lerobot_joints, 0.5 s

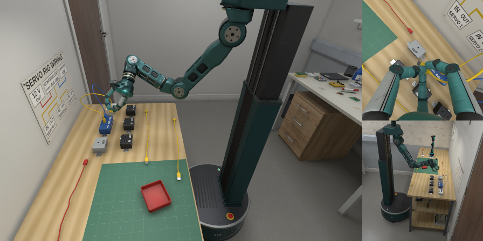R joints 12 29 90 61 -110 66, 598 50 188, 51 33 -80, 46 -89 -8, 4, tips 0 0 142, 13 7 149, -13 8 150. Torso joints 674. Base. Camera 324 857 701, -6 -82 -57, -100 3 6
{"j1.pos": 11.6, "j2.pos": 29.3, "j3.pos": 90.2, "j4.pos": 61.3, "j5.pos": -109.9, "j6.pos": 66.4, "grip.pos": 2, "thumb_x.pos": 0.0, "thumb_y.pos": 0.4, "thumb_z.pos": 142.5, "index_x.pos": 12.7, "index_y.pos": 7.3, "index_z.pos": 149.3, "middle_x.pos": -13.2, "middle_y.pos": 7.6, "middle_z.pos": 149.8, "t1.pos": 674.0, "forward.pos": 0.0, "left.pos": 0.0, "turn_left.pos": 0.0}

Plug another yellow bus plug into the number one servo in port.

{"j1.pos": 21.6, "j2.pos": 21.1, "j3.pos": 97.1, "j4.pos": 48.0, "j5.pos": -109.9, "j6.pos": 36.8, "grip.pos": 12, "thumb_x.pos": 0.0, "thumb_y.pos": 1.9, "thumb_z.pos": 142.1, "index_x.pos": -24.1, "index_y.pos": -9.5, "index_z.pos": 116.6, "middle_x.pos": 24.8, "middle_y.pos": -8.4, "middle_z.pos": 115.8, "t1.pos": 674.0, "forward.pos": 0.0, "left.pos": 0.0, "turn_left.pos": 0.0}
